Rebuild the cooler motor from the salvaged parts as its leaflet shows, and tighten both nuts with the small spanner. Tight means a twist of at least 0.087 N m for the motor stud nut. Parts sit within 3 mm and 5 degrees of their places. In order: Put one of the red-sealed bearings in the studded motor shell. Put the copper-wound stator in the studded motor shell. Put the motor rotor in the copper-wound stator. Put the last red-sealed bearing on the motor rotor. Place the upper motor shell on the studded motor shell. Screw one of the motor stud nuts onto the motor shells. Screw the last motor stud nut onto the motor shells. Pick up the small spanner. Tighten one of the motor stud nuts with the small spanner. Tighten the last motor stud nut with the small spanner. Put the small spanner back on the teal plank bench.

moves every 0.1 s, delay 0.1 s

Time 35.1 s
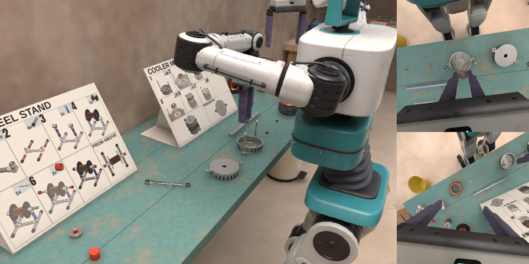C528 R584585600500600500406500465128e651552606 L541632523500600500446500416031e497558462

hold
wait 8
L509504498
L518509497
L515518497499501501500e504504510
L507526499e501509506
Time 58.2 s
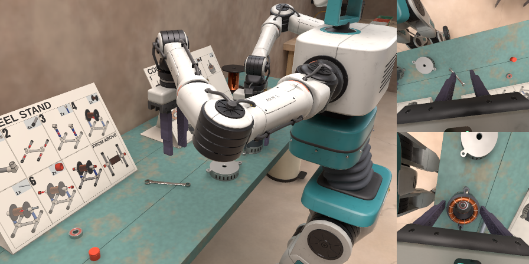C528 R546649522500600500412500547107e577556585 L486617446500600500439500421044e510568377

R502470503500500500460
R505472511500499500500
R509477521
R511485531500499500460
R511492539500499500472
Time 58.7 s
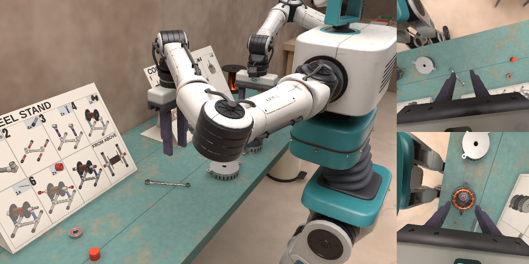C528 R548634527500600500411500546067e585548590 L486617446500600500439500421044e510568377

R512495546e541500525
R513496551501499499500e545501524
R513496553e546505521
R513496554e547507518
R513496554500499500500e547509514
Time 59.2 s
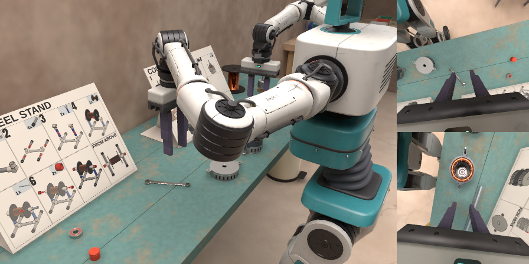C528 R555631552500600500410500545039e608550604 L486617446500600500439500421044e510568377

R513496554e545508510
R513496554
R513496553501499500500
R513496553
R513496554
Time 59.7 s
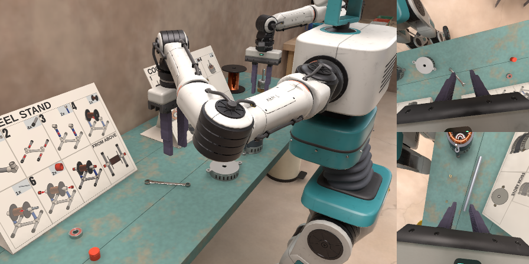C528 R562628582499600499410500543039e633555609 L486617446500600500439500421044e510568377

R513496554501499499500
R513496553e517502498
R513496553
R513496554
R513496554501499500500
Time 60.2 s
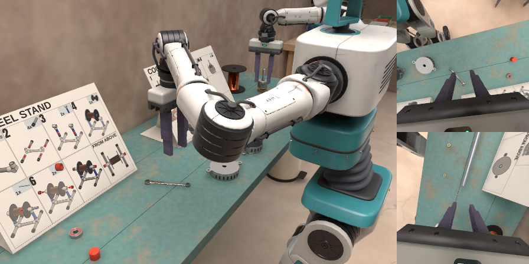C528 R569626611500600499409500542039e645558609 L486617446500600500439500421044e510568377

R513496554
R513496554
R513496554502499500500
R512496553e488496502
R512495553e481494503
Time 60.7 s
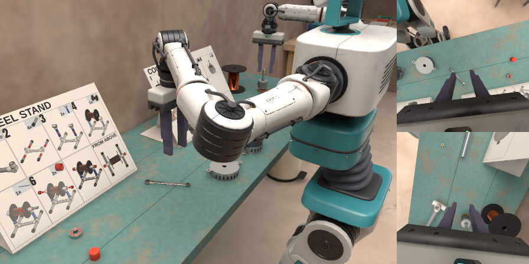C528 R577624640499600499409500541039e645560609 L486617446500600500439500421044e510568377

R512495553501499500500
R511497550
R508497539
R505498527
R501498514
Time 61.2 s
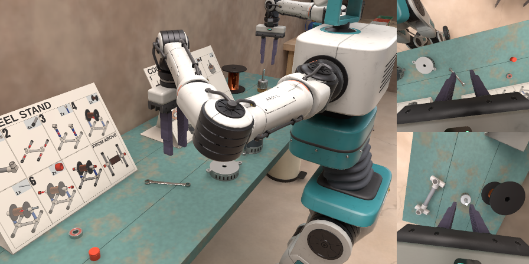C528 R584622667499600499408500540039e632559610 L486617446500600500439500421044e510568377

R499499505
hold
hold
hold
hold
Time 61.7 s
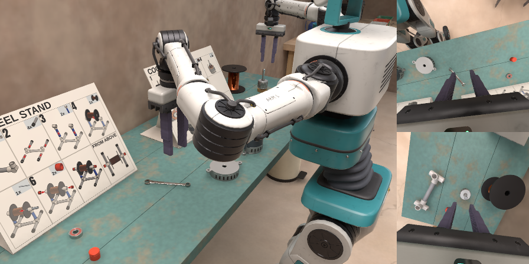C528 R584622670499600500408500539039e629559610 L486617446500600500439500421044e510568377

hold
R494509494
R489518489500500499500
R490524490
R493526493
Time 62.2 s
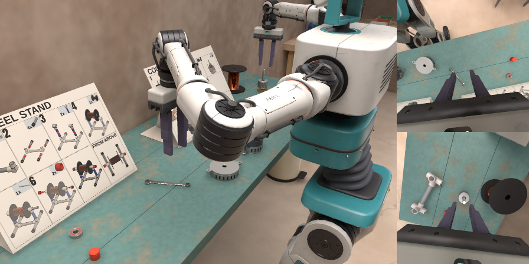C528 R581627667500600500408500540039e629560610 L486617446500600500439500421044e510568377

R497526497
R499524499
R500519500
R500513500
R500506500
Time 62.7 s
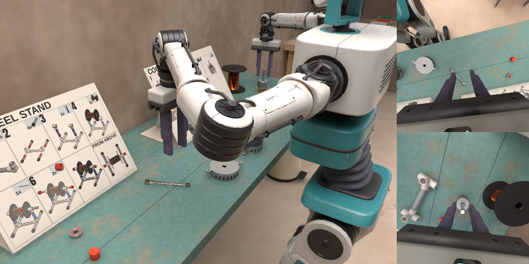C528 R580639666501600500408500540039e630565610 L486617446500600500439500421044e510568377

hold
hold
R500500500500500500468
hold
hold
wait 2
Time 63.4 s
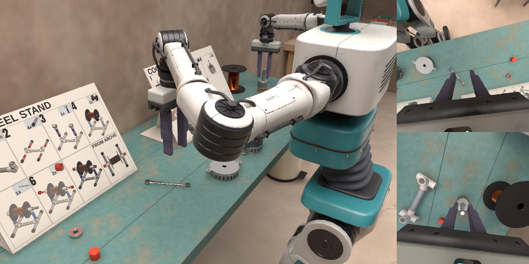C528 R580640666500600500408500540019e630566610 L486617446500600500439500421044e510568377

hold
hold
hold
R500488500
R500475499
R499465496
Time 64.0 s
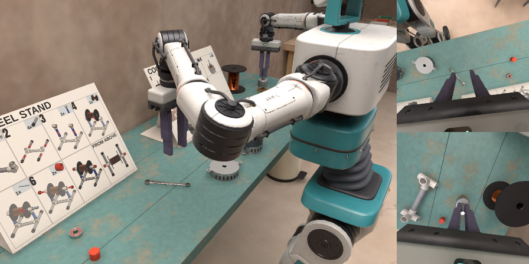C528 R580638666501600500408501540011e630565610 L486617446500600500439500421044e510568377

R499462488
R499469474e524486497
R498478459e532488496
R498484448
R497485443
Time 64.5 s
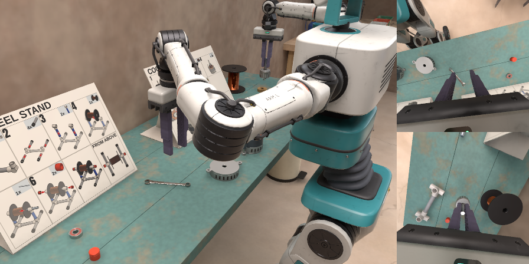C528 R580623653500600501408500540011e639558609 L486617446500600500439500421044e510568377

R497486442
R497486443
R497486443499500501500
R497487442
R496487442
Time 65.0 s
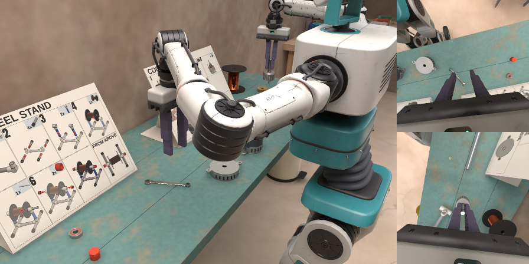C528 R578616622500600501408499540011e651558607 L486617446500600500439500421044e510568377

R497486442e498492499
R496486442e494488499
R497487443e490488500
R496488443e485486500
R493489443e479483500
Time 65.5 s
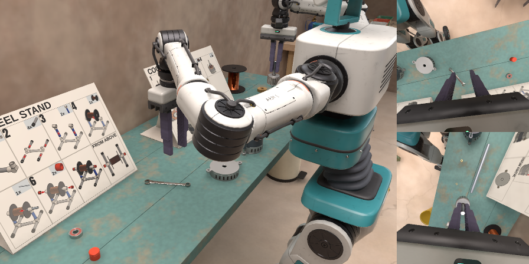C528 R577610591500600501408499540011e650555607 L486617446500600500439500421044e510568377

R489492444e470480499
R485496446e463478498
R479501447e455477495
R475505448e448479491
R471508450e444482487
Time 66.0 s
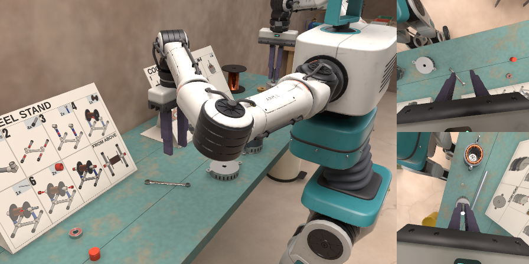C528 R569608562500600501408499540011e633543606 L486617446500600500439500421044e510568377

R469510451e442485483
R469510452e443489479
R471509455e449492477
R478506465e462496480
R485504476e475498485
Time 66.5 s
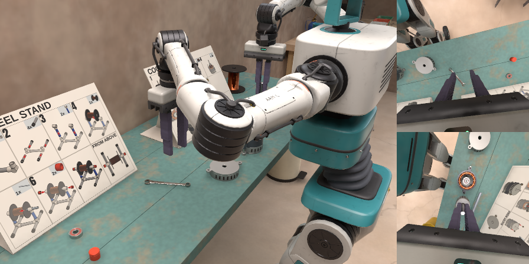C528 R554614537500600501408500539011e603536596 L486617446500600500439500421044e510568377

R491501487e488499492
Re496500497
hold
hold
hold
hold
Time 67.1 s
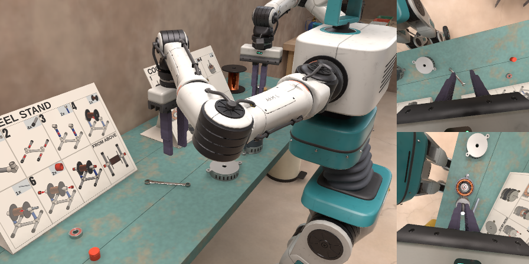C528 R551615533500600500408500540011e596536592 L486617446500600500439500421044e510568377

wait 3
R495498489
R490499478
R488502475
R490506478
R494511487499500500500
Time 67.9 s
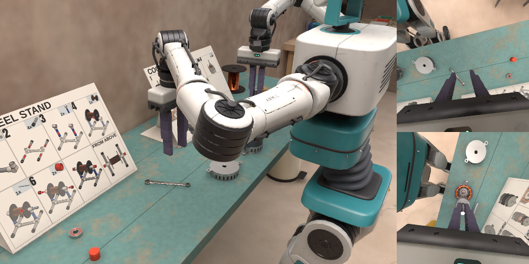C528 R548616526500600501408500539011e589535587 L486617446500600500439500421044e510568377

R498517495
R500520499e494506499
R500521499e494506498
R501521500e494508499
R501521500e494510500
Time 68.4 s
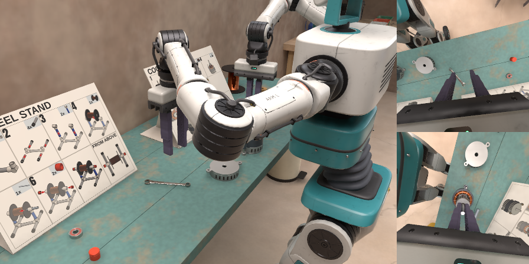C528 R546626522500600500408500539011e584538584 L486617446500600500439500421044e510568377

R500519500e494509499
R500516500e495508499
R501509501e497504499
hold
R501498500
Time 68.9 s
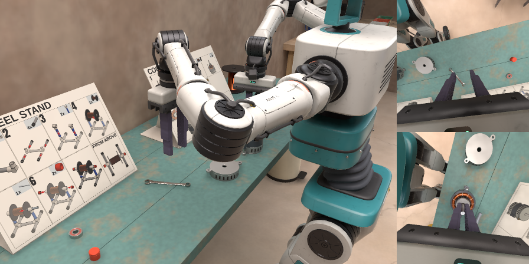C528 R546636522500600500408500539011e581543584 L486617446500600500439500421044e510568377

hold
hold
R501500500
R501502501
R501503501
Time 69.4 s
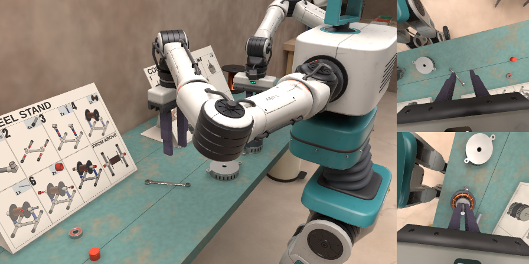C528 R546636522500600500408500540011e581543584 L486617446500600500439500421044e510568377

R501503501
R501503501501500499500
R501503501
R501503501
R501502501
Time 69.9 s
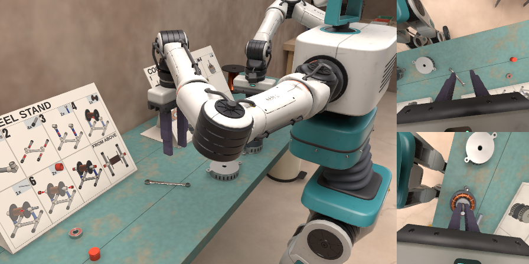C528 R546639522500600500408500539011e580544584 L486617446500600500439500421044e510568377

R501501501
hold
hold
R500498500500500500500
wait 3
R500500500500500500523
hold
R501501501501500500500
hold
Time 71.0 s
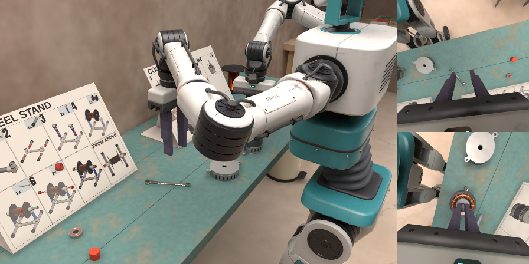C528 R546639522500600500408500539011e580545584 L486617446500600500439500421044e510568377

hold
hold
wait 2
R500486500 L489505495500500500505
R500471500 L477510488500499500500
R500463501 L465516482
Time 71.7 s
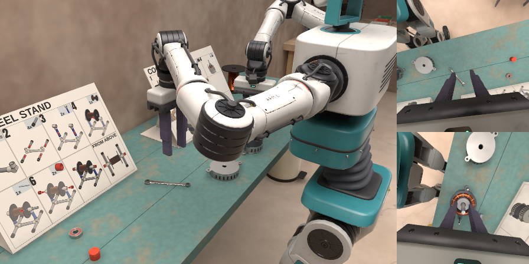C528 R546637522500600500408500539034e580544584 L484618445500600500439500421044e511568377

R502461503500500499500 L456520479500498501500
R507466511 L452522476500498501497
R514474522 L450522475
R522485536e540497527 L450522476500498501500
R529494547e551503533 L450522476500498501507
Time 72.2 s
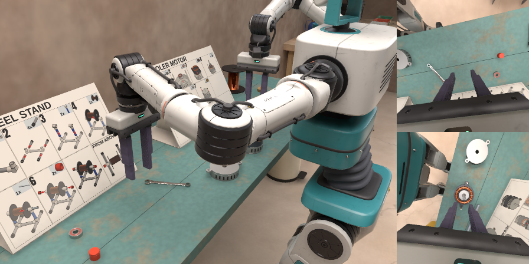C528 R549619527500600500408500539034e590536589 L461628433501600500441501419049e510569377

R533499552e558510533 L450522476500498501500
R533500553e561515529 L449522475
R533500553500500499500e564518523 L451522476499498502500
R533500554e565522517 L455520478
R533500554e563524510 L464515484
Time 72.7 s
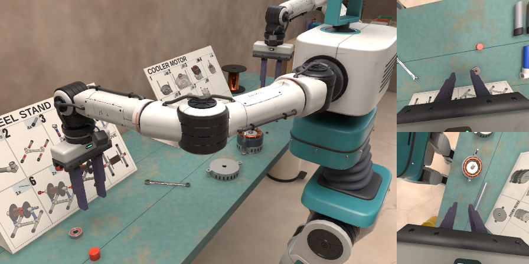C528 R566617555500600499408500539034e623543605 L434641420502600501445501417046e501570387

R533500554e561524503 L475510489500499502500
R534500553 L487505494
R534500553
R532499553
R530499550
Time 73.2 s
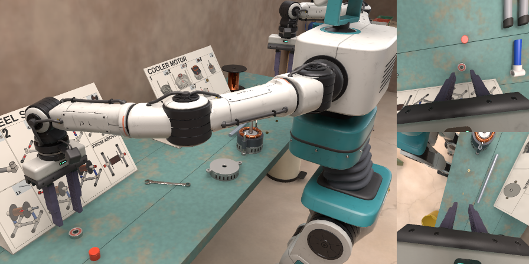C528 R584617583500600499408500539034e656558606 L423645414500600501446501416046e496572396

R524500539
R516500527
R508500515
hold
hold
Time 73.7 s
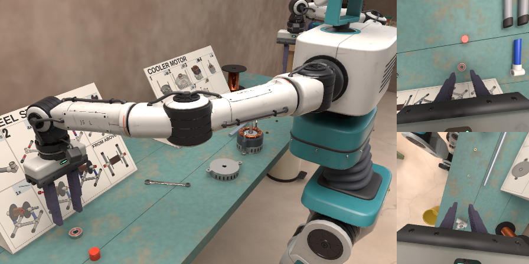C528 R595616601500600499408500539034e668566602 L423645414500600500446500416046e496572395

hold
L503510499
L506519497
L507522496
L506521497
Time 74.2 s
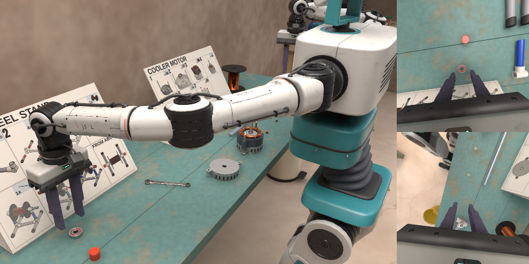C528 R595616601500600500408501539034e668566602 L424649414500600500446500416046e497573394

L504517499
L501511500499500500500
L499505500
hold
hold
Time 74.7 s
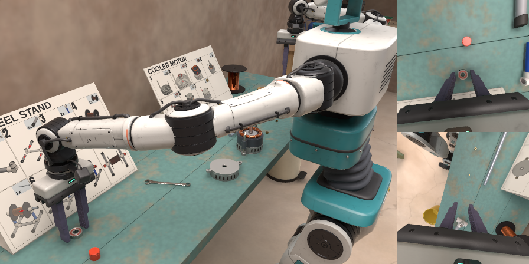C528 R595616601501600500408501539034e668566602 L426657413500600499446499416046e497575394

L501500501500500500483
hold
L500500500
hold
hold
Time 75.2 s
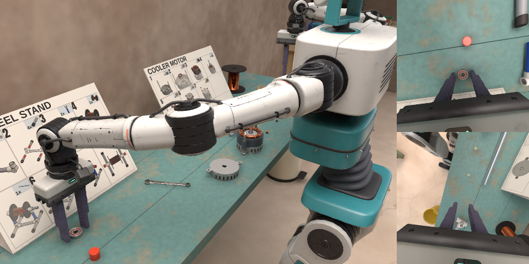C528 R595616601501600500408501539034e668566602 L426657413500600499446499416039e497575393

L500500500500500500496
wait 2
L503491504501500499500e501493498
L509483510
L522483522
L534487534
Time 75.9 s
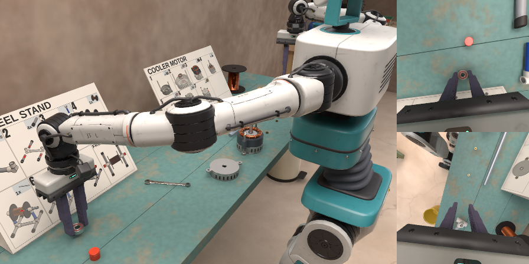C528 R595616601501600500408501539034e668566602 L428654415500600500446500416031e498573392

L539488540
L541488542
L541488543
L541489543
L541489543
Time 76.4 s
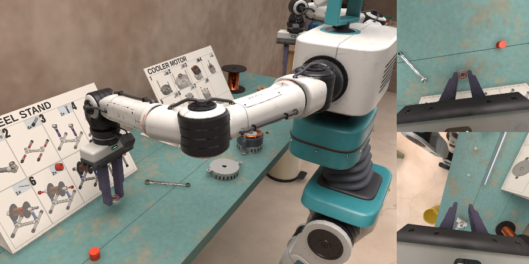C528 R595616601501600500408501539034e668566602 L448647436500600500446500416031e503572385

L541489543e493496507
L542488543e491495511
L541488543e490496515
L541489543e487496521
L541489543
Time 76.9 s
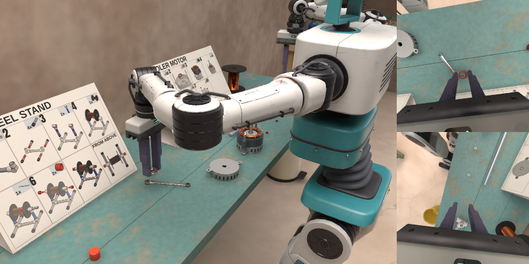C528 R595616601501600500408501539034e668565602 L471640459500600500446500416031e499570390

L542489542
L542488542
L541488541
L542488541e485492540
L543489540e487489544
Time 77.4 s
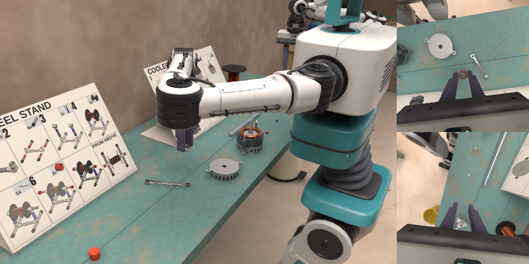C528 R595616601501600500408501539034e668565602 L493634482500600500446500416031e490568407

L543488540e490490549
L543488540e494489552
L543488539
L543487539
L543488539
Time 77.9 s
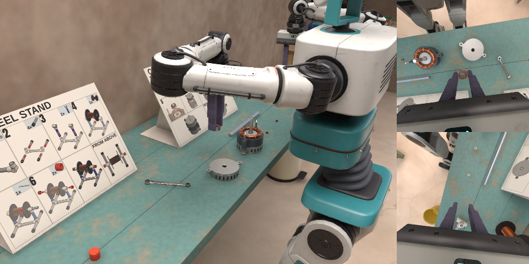C528 R595616601501600500408501539034e668566602 L517628504500600500446500416031e486561436

L541489538
L538489536
L530492528
L521494518
L510497509
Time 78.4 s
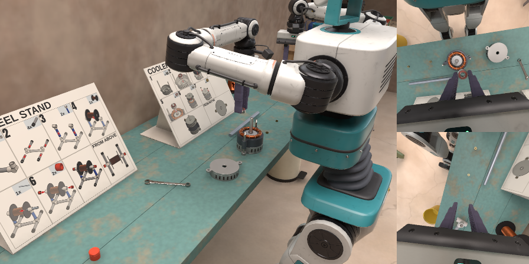C528 R595616602501600500408501539034e668566602 L538622523500600499446499416031e492557464

hold
hold
hold
hold
hold
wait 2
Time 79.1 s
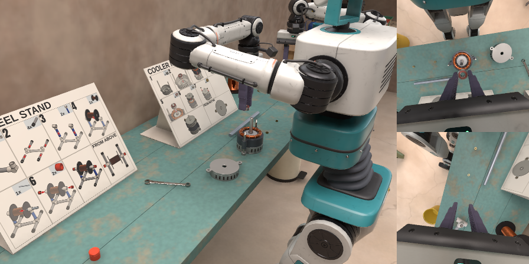C528 R595616601501600500408501539034e668566602 L540621526501600500446500416031e494557466

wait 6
L509503495
L516507490500500501500e502497503
L514512492
L508514496
L503510498
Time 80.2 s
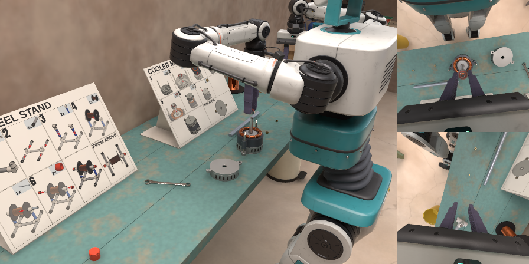C528 R595616601500600500408501539034e668566602 L545624523499600501446500416031e494556467

hold
hold
L501500500
L500502500
L500505500500501499500
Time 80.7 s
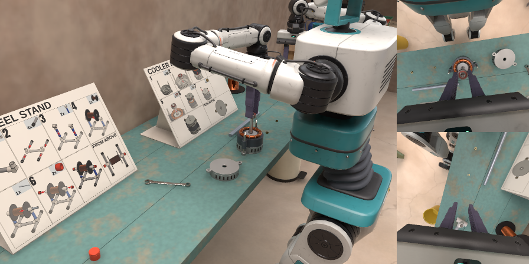C528 R595616601501600500408501539034e668566602 L546627522500600500446500416031e494558468

L500506500
L500505500
L500505500
L500506500
L500506500
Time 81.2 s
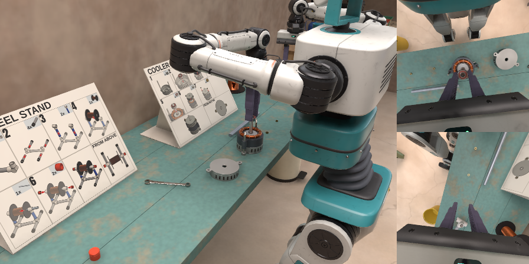C528 R595616601501600500408501539034e668566602 L546630522501600500445500416031e494560468

L500505500
L500505500
L500505500
L500505500
L500505500
